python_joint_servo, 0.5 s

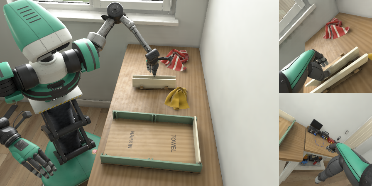R joints 116 81 -95 128 66 -42 37, 539 -205 203, 36 15 -92, 85 36 39, 96, tips 15 -12 123, 21 106 124, 4 106 125, -13 107 122, -28 104 102. L joints 44 132 -57 122 88 -87 141, 207 589 99, 1 0 -100, 75 -66 1, 18, tips 15 -30 125, 21 -63 126, 4 -63 125, -13 -64 122, -28 -66 109. Torso joints 180. Base. Camera 1125 -187 975, -61 44 -66, 58 82 0
right.servo_j([2.023, 1.412, -1.662, 2.227, 1.146, -0.739, 0.644])
right.gripper.move(0.096)
right.move_thumb(0.015, -0.012, 0.123)
right.move_index(0.021, 0.106, 0.124)
right.move_middle(0.004, 0.106, 0.125)
right.move_ring(-0.013, 0.107, 0.122)
right.move_little(-0.028, 0.104, 0.102)
left.servo_j([0.770, 2.304, -0.997, 2.133, 1.538, -1.520, 2.464])
left.gripper.move(0.018)
left.move_thumb(0.015, -0.030, 0.125)
left.move_index(0.021, -0.063, 0.126)
left.move_middle(0.004, -0.063, 0.125)
left.move_ring(-0.013, -0.064, 0.122)
left.move_little(-0.028, -0.066, 0.109)
torso.move(0.180)
base.move(0.000, 0.000, 0.000)

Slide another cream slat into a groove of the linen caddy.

left.servo_j([0.765, 2.298, -0.999, 2.130, 1.533, -1.518, 2.468])
left.move_ring(-0.013, -0.064, 0.121)
